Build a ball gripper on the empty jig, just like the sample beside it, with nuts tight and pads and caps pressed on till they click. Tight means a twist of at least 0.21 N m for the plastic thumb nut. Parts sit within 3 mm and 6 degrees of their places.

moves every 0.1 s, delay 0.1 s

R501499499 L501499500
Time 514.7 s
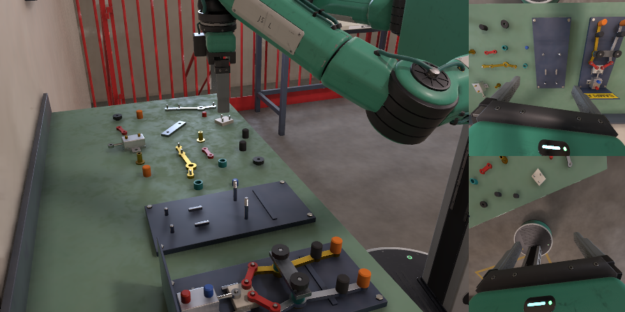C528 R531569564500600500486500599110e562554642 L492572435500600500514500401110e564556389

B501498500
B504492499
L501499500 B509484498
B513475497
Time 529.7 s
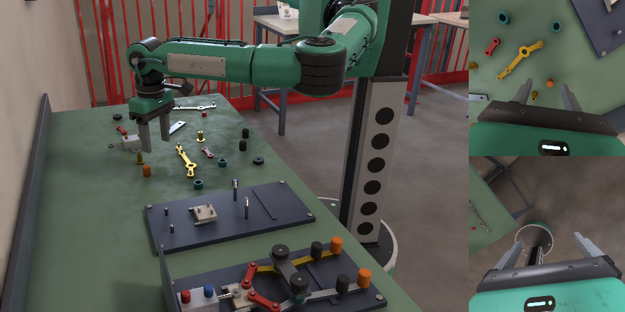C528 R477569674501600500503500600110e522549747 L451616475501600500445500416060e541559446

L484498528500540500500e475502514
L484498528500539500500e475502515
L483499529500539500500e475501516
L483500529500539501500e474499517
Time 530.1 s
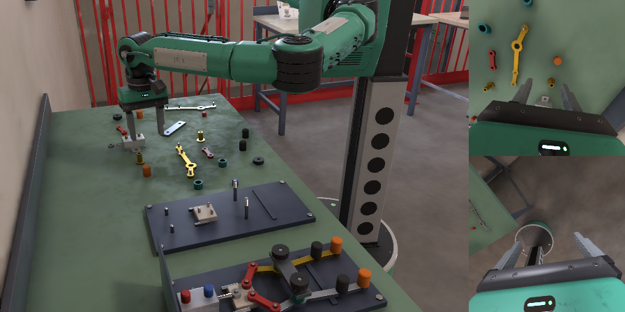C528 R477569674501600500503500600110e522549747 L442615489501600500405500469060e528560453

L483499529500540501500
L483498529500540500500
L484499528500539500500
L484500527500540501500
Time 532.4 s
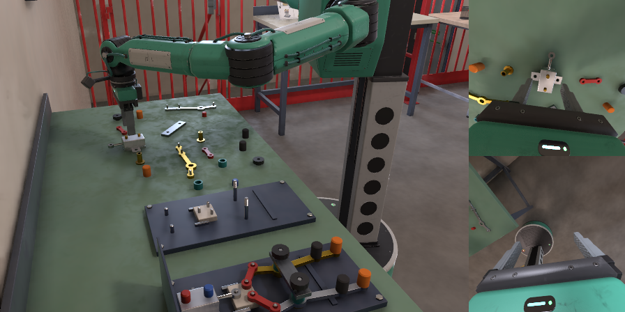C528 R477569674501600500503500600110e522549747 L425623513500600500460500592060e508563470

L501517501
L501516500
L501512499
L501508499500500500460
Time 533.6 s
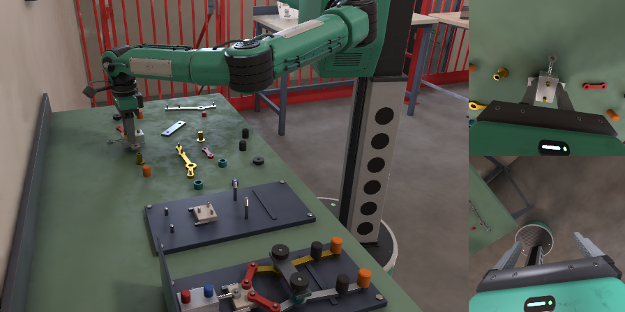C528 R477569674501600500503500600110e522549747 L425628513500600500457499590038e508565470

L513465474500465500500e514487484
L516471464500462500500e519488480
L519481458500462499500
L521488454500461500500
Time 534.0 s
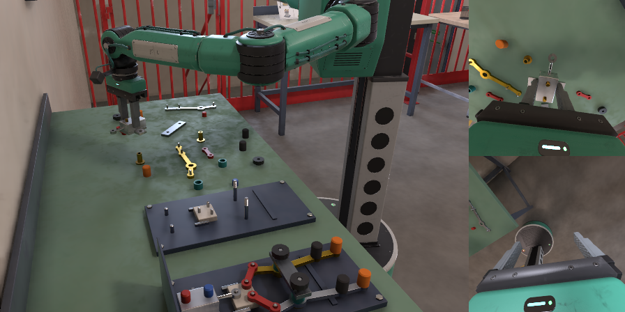C528 R477569674501600500503500600110e522549747 L430614503499600500419499559038e515559463

L521495454500461500500
L522499454500461500500
L521499456500462500500
L521497454500461500500e526498484
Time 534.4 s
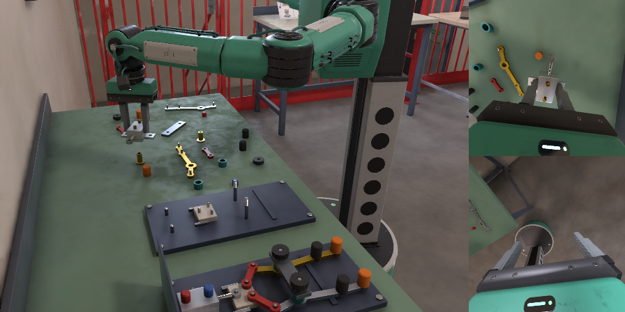C528 R477569674501600500503500600110e522550747 L440612481499600500400499497038e531558451

L520497454500461500500e525496486
L519498455500462500500e523496488
L520499454500462499500
L521498454500461500500
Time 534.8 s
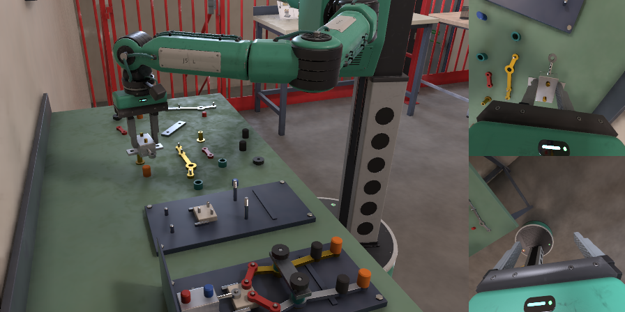C528 R477569674501600500503500600110e522549747 L448611463499600500414499449038e540557446

L522498454500461500500
L522499455500461500500
L522499457500462500500
L522498456500462500500
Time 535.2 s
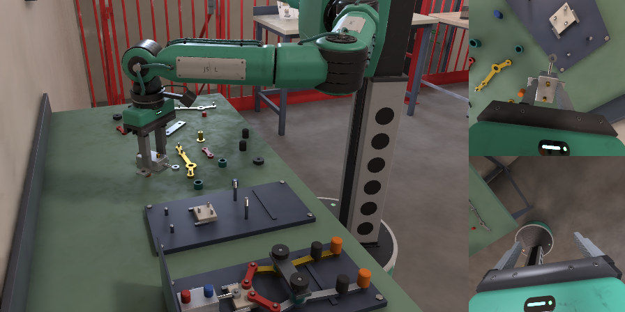C528 R477569674501600500503500600110e522549747 L457611443500600500457500410038e550557442

L520500458500462500500
L517505462499463500500
L513513472499470500500
L508519484500480500500e503502500
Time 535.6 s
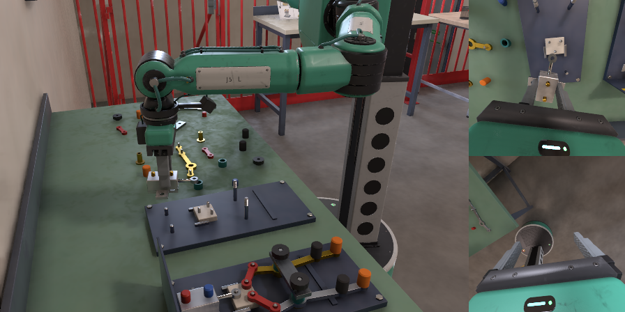C528 R477569674500600500503500600110e522549747 L465613425500600500514500401038e557557440

L504521494500489500500e498500500
L501518500e496502501
L501509501
L501502501
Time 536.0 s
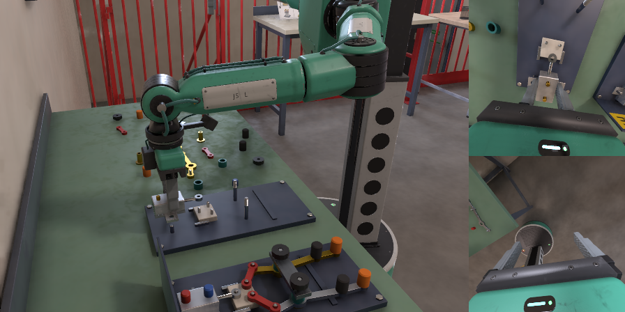C528 R477569674501600500503500600110e522549747 L467622421500600500532500405038e558558440

hold
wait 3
L501498502
L501497502
L501497502
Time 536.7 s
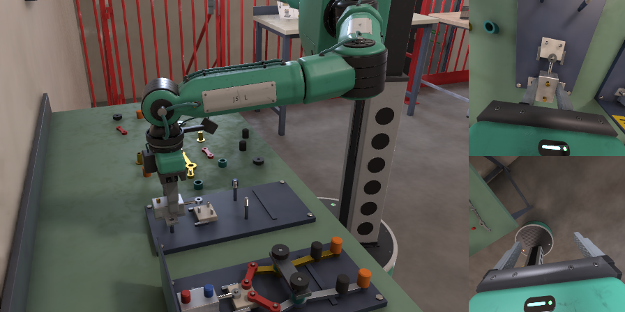C528 R477569674501600500503500600110e522549747 L467623421500600500532500405038e558559440

hold
hold
hold
L501501500
L501503500500499500500
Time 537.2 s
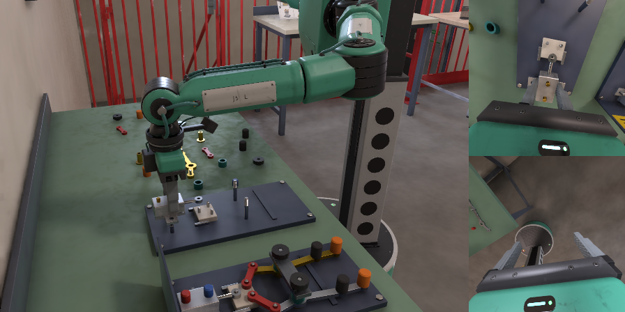C528 R477569674501600500503500600110e522549747 L467622421500600500532500405038e558558440

L500503500
L500501501
L501500501
L501500502
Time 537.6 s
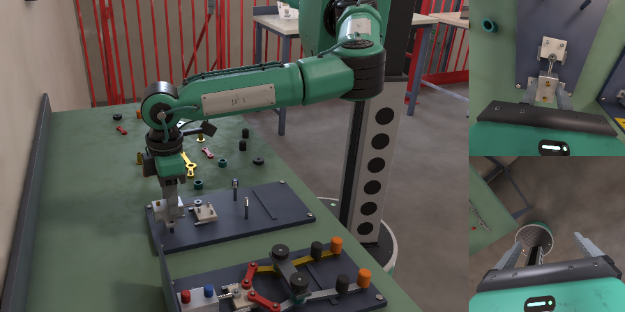C528 R477569674501600500503500600110e522549747 L467624421500600500533500406038e558559440

L501500501
L500500500
L501500500
L501500501
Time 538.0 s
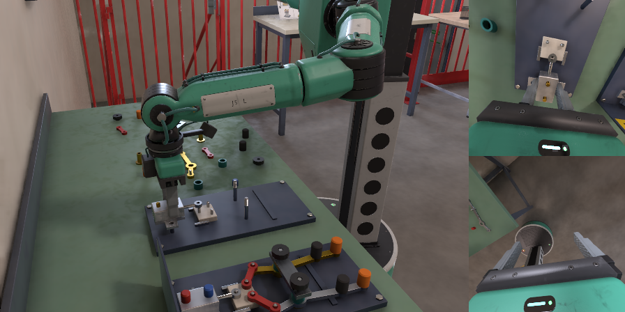C528 R477569674500600500503500600110e522549747 L467625421501600500533500406038e557559440

L501500501
L501502501
L501504501
L501506501
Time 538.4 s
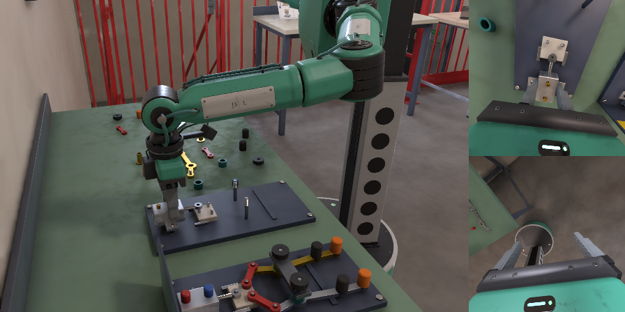C528 R477569674501600500503500600110e522549747 L467626421500600500533500406038e557559440

L501505501
L501503501
hold
hold
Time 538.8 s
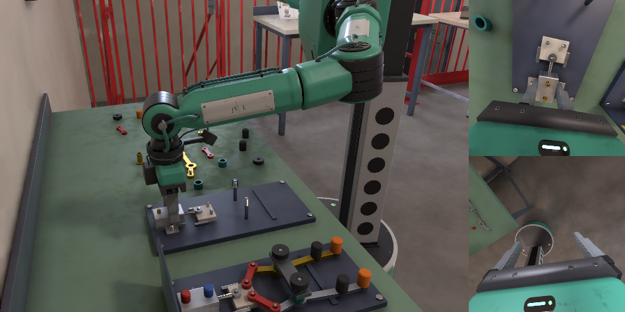C528 R477569674501600500503500600110e522549747 L467629421500600500533500406038e557560440

L501499501500500500515
L501499501500500500508
hold
hold
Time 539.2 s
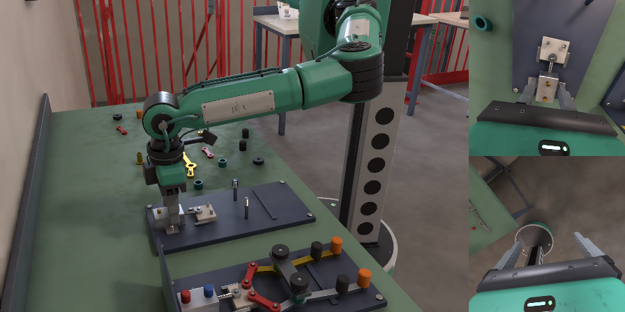C528 R477569674501600500503500600110e522549747 L467629421500600500533500406046e557560440

L501497501
L501486501
L499474504500500500489
L493468518
L486471533
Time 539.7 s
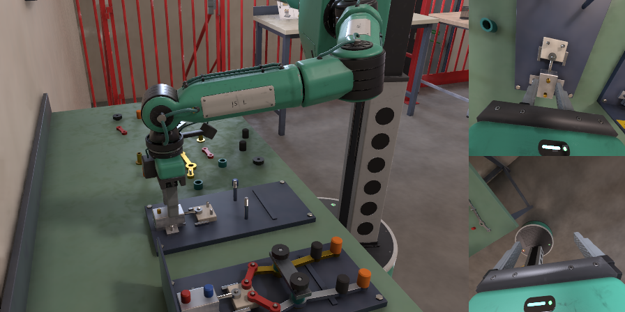C528 R477569674501600500503500600110e522549747 L466624421500600500533500406035e557559440

L480482548
L477494558e478498507
L476499560e472500510
L475498561e469501512
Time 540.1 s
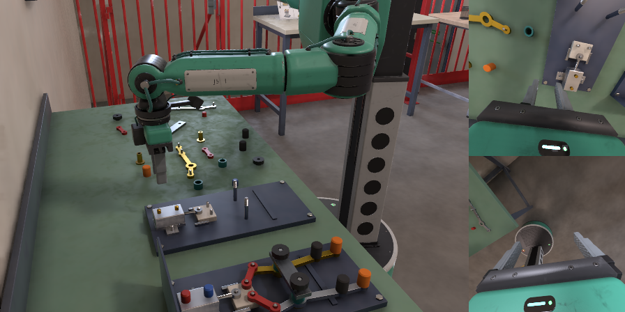C528 R477569674501600500503500600110e522549747 L458616440500600500533500406035e551558442

L477499561
L478500561
L477500561
L477502559
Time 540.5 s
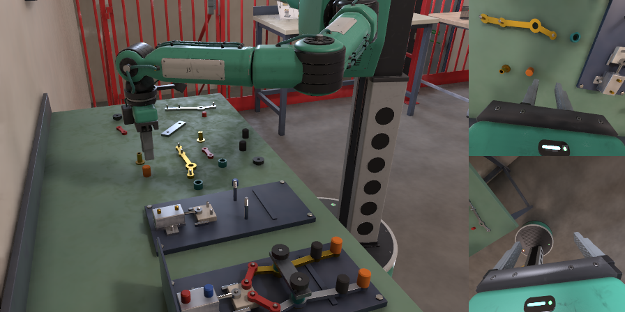C528 R477569674501600500503500600110e522549747 L446616469500600500533500406035e535559449

L478507553
L483514542e471504520
L490520525e483505513
L497520510e492509507
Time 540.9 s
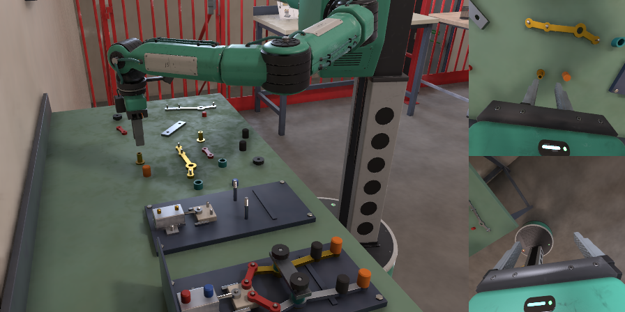C528 R477569674501600500503500600110e522549747 L437620488501600500533500406035e525561456

L501514502
hold
hold
hold
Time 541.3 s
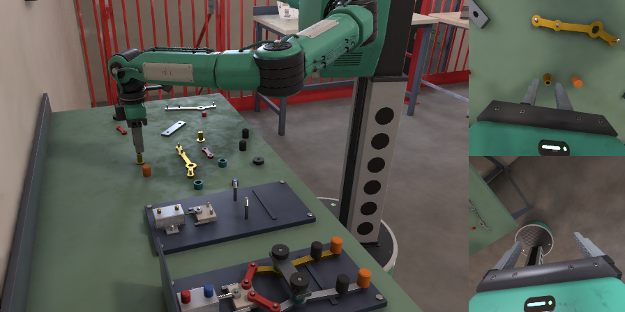C528 R477569674500600500503500600110e522549747 L436626491500600500533500406035e523564457

hold
hold
L501500499
hold
L501499499
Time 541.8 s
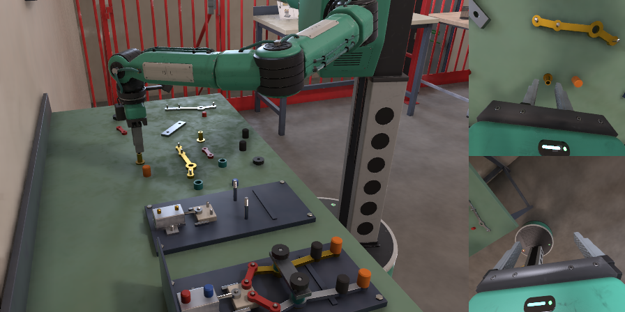C528 R477569674501600500503500600110e522549747 L436626491500600500533500406035e523564457

hold
hold
L501506500
L501512500
L501515499500501501500
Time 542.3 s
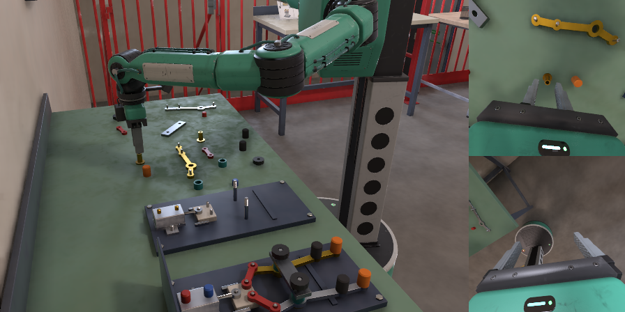C528 R477569674501600500503500600110e522549747 L436628490500600500533500406035e523565457

L500514499
L501511499
L501507500500500500466
hold
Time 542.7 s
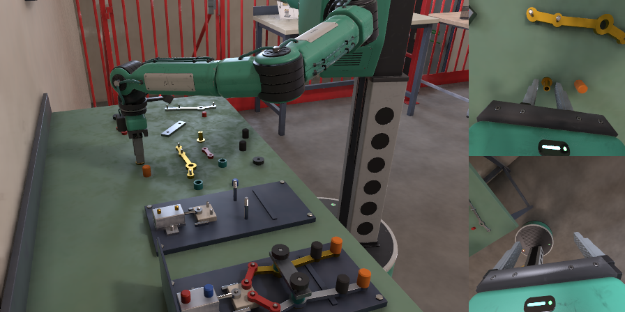C528 R477569674501600500503500600110e522549747 L436633490500600500532500405035e523567457

hold
L501499500
L501497500
L502487499
